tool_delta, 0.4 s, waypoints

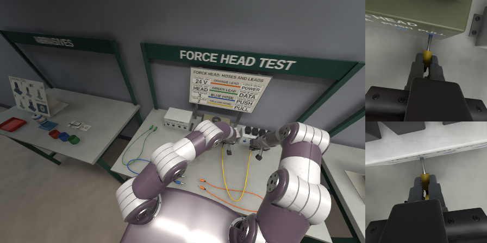R 471 726 428, 9 94 33, 96 0 -28, 14. L 288 724 478, 11 91 40, 96 1 -27, 14. Base. Camera 1635, 0 73 68, 100 0 0

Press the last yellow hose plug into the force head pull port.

R503500501500500500486 L503500502500500500486 B500500500
